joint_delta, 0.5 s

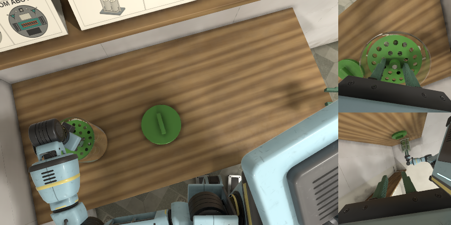R joints 48 71 -35 118 149 -49 -80, 400 -188 268, 7 99 -14, -100 7 0, 38. L joints 132 108 -103 91 84 -97 -42, 267 691 188, 0 0 -100, 44 90 0, 46. Torso joints 456. Base. Camera 184 354 1118, 19 0 -98, 0 -100 0

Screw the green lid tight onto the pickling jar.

R501501502502501500501500 L536481558515502405541496 T499 B500500500
